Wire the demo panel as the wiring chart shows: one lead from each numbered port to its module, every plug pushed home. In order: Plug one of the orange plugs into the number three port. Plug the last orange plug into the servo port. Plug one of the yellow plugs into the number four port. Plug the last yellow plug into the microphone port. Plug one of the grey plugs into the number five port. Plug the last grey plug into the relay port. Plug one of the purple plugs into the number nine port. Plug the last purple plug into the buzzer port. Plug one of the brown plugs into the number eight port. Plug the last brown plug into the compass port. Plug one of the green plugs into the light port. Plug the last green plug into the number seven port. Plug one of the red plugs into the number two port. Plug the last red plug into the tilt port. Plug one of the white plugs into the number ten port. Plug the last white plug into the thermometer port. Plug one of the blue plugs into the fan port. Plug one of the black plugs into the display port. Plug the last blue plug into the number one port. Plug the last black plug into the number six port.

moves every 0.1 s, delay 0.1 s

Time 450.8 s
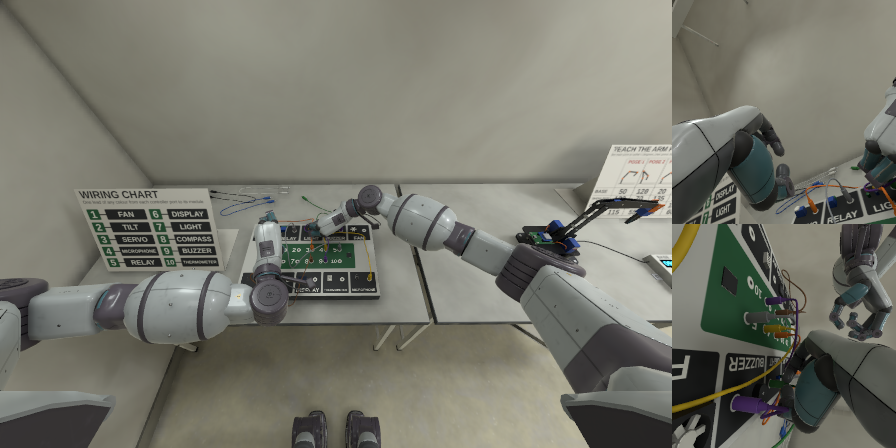C551 R476667386442565550430493429000t522545632i527570635m509555584e605610305 L451636357480562576516579440006t524460633i526423635m509446592e355597281 E500551

Rt504513494i503487493m500500499
R500504501
Rt504514493i503485492m500500499
hold
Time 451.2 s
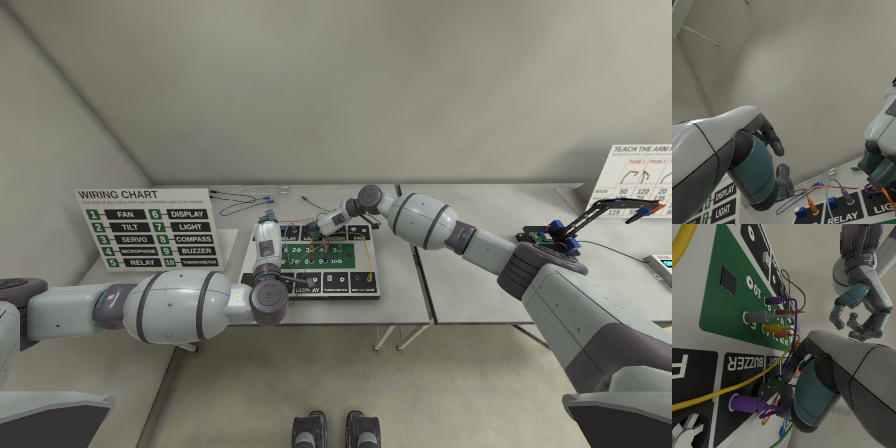C551 R476667386442565550430493429000t524545633i530570635m509555582e605609305 L451636357480562576516579440006t524460633i526423635m509446592e355596280 E500551

Rt503515492i502484491m500500498
hold
Rt504516492m500501499
Rt503513493i502488493m500500501
Rt502504497i501497497m500499507
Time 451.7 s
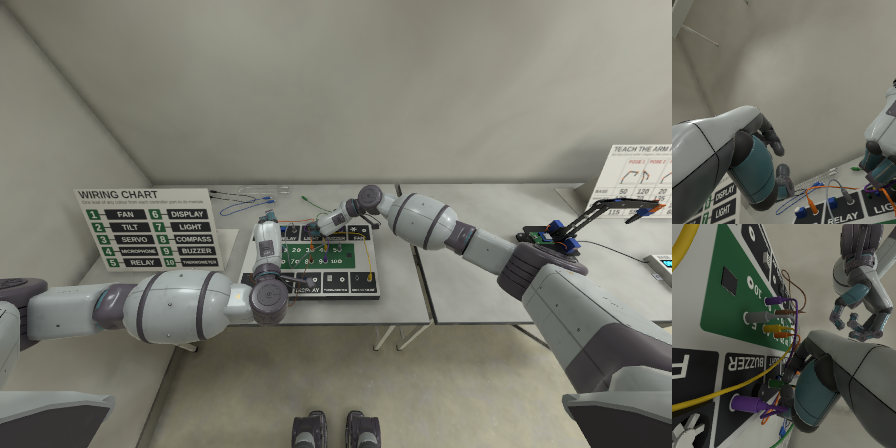C551 R477667386442565550430493429000t523546633i527569635m509555580e605609305 L451636357480562576516579440006t524460633i526423635m509446592e355596280 E500551

Rt502496500i500506500m500501509
Rt502494501i499507501m500499505
Rt502493502i499508502m500500503
Ri499505501m500499505
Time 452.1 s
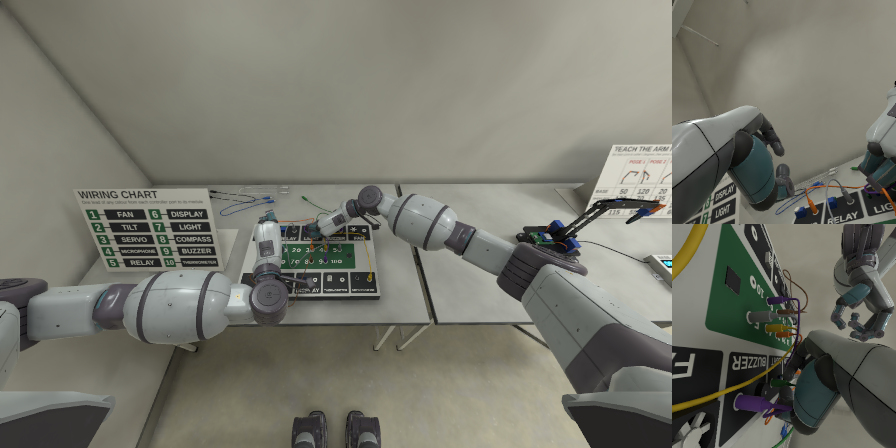C551 R477668386442565550430493429003t524542633i527575635m509555588e605610304 L451636357480562576516579440006t524460633i526423635m509446592e355596280 E500551

Rt500499500i500501500
R500500499
R503497496
R508492493i500499500
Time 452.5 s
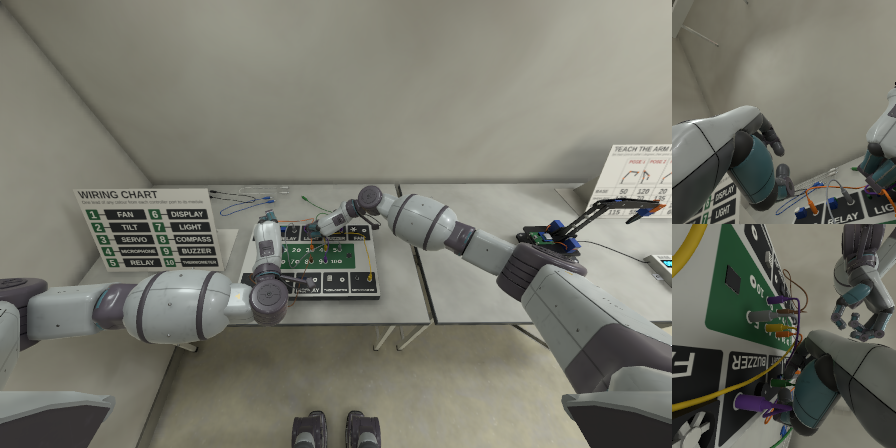C551 R477668386442565550430493429006t525539633i526578636m509554593e605610304 L451636357480562576516579440006t524460633i526423635m509446592e355596280 E500551

R511485491
R512479491
R509469492e518484500
R506461495e516479504
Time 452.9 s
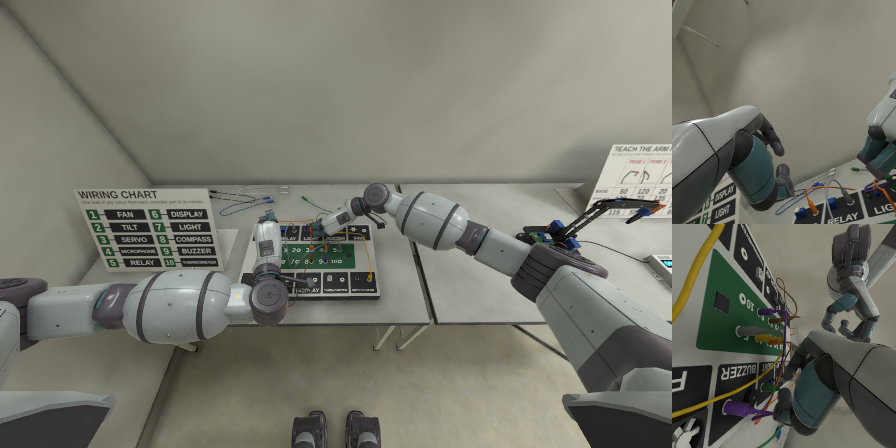C551 R481661382442565550430493429006t525539633i526577636m509554593e611607302 L451636357480562576516579440006t524460633i526423635m509446592e355596280 E500551

R502455498e513477507
R501455499e510479507
R504460497e511482504
R507466495e513484501
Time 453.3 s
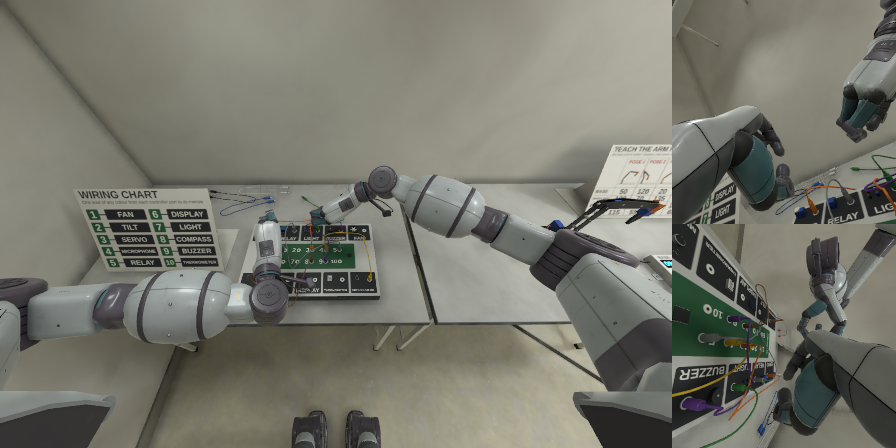C551 R482643381443565550430493429006t525539633i526577636m509554593e617598304 L451636357480562576516579440006t524460633i526423635m509446592e355596280 E500551

R506480495
hold
hold
hold
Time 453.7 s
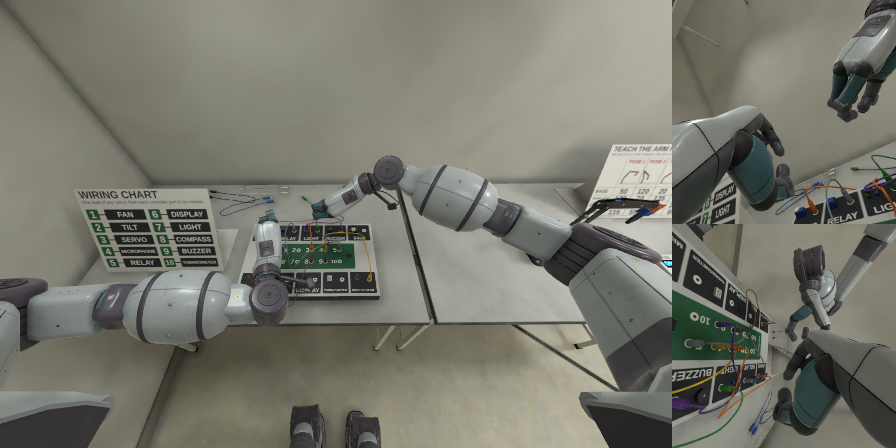C551 R484635379442565550430493429006t525539633i526577636m509554593e621594305 L451636357480562576516579440006t524460633i526423635m509446592e355596280 E500551

hold
hold
B498503505
B494509515
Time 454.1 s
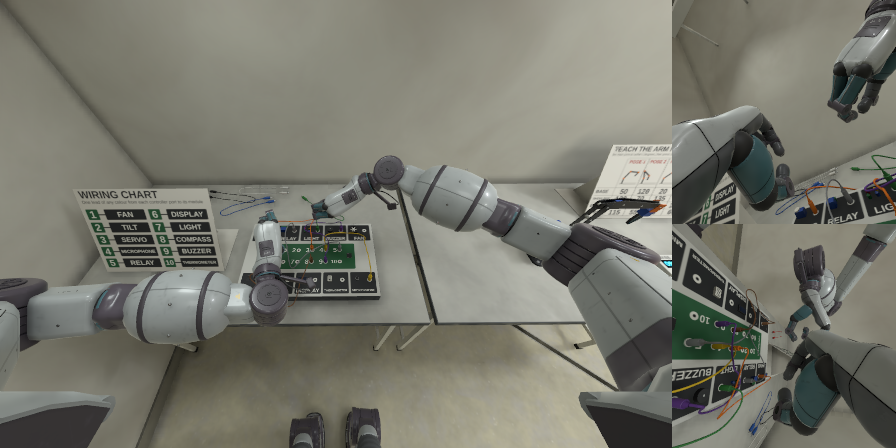C551 R484635379442565550430493429006t525539633i526577636m509554593e621594304 L451636357480562576516579440006t524460633i526423635m509446592e355596280 E500551

R499500499 B489517529
B484524541
B481530550
B479533555
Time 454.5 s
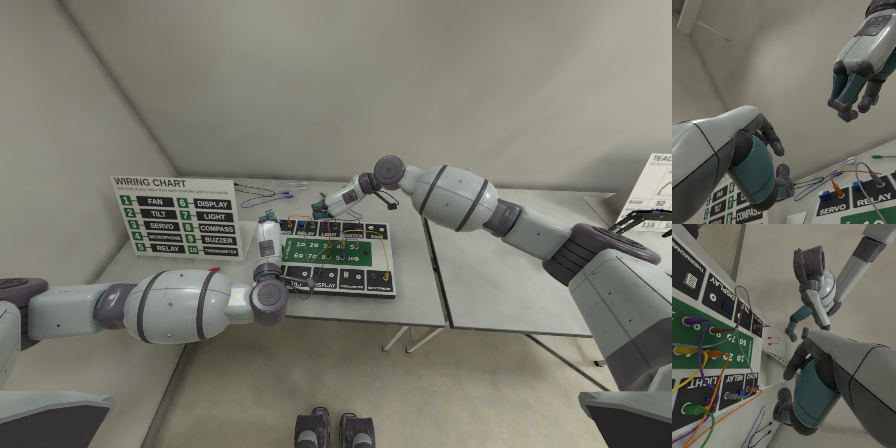C551 R484635379442565549431492429006t525539633i526577636m509554593e623594302 L450636357479562576516579440006t524460633i526423635m509446592e357596283 E500551

B478534556
B478532554
B481528548
B485523540
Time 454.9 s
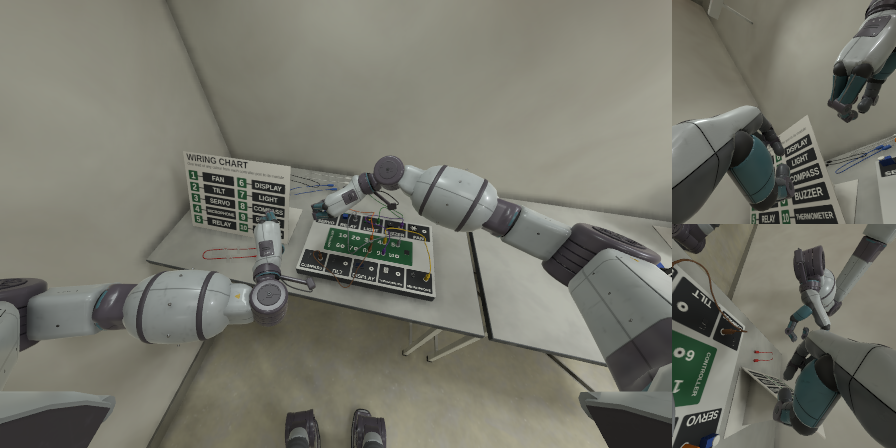C551 R484635379442565550430493429006t525539633i526577636m509554593e624594303 L451636357480562576516579440006t524460633i526423635m509446592e358596283 E500551

B489516529
B494509516
hold
hold
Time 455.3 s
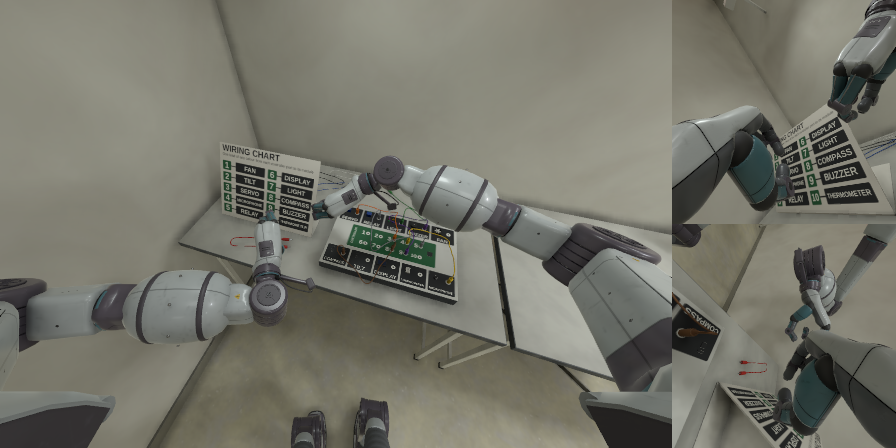C551 R485635380443565550430493429006t525539633i526577636m509554593e622594305 L451636357480562576516579440006t524460633i526423635m509446592e356596281 E500551

hold
hold
hold
hold
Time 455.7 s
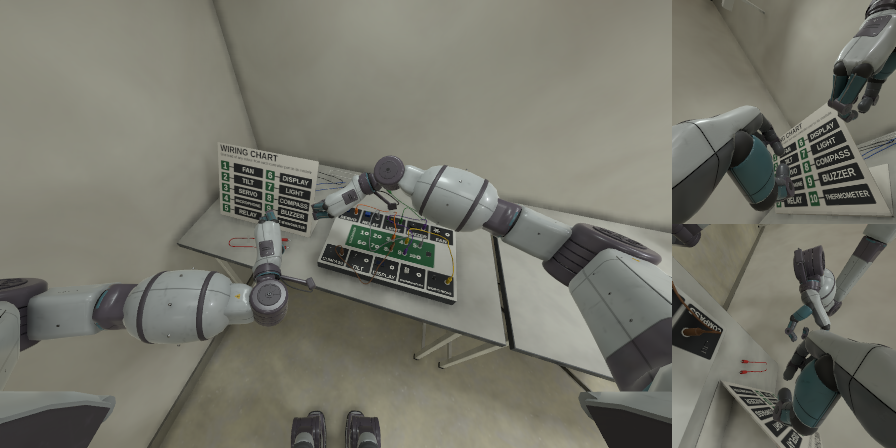C551 R484635379442565550430493429006t525539633i526577636m509554593e621594304 L451636357480562576516579440006t524460633i526423635m509446592e355596280 E500551

hold
hold
R502500502500501500500
R510500509497507497500t500498500i500502500
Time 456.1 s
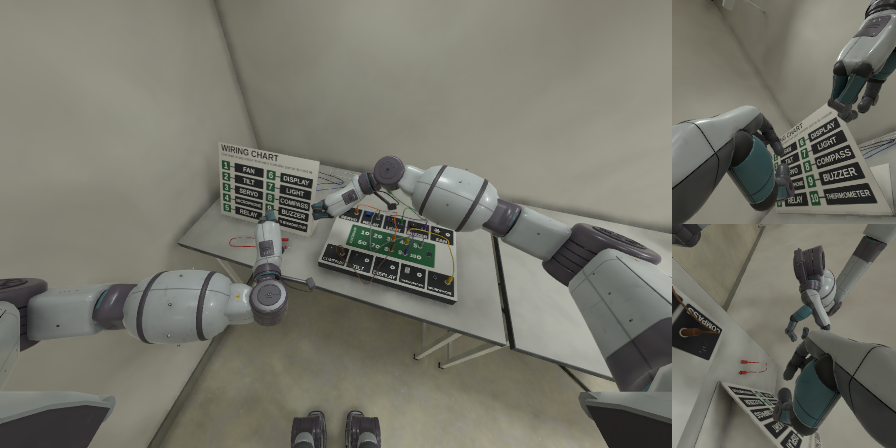C551 R484635379442565550430493429006t525539633i526577636m509554593e621594304 L451636357480562576516579440006t524460633i526423635m509446592e355596280 E500551

R520500516495513495500
R524500520494516494500
R523501519493517494500
R520501517493517495500e509479504
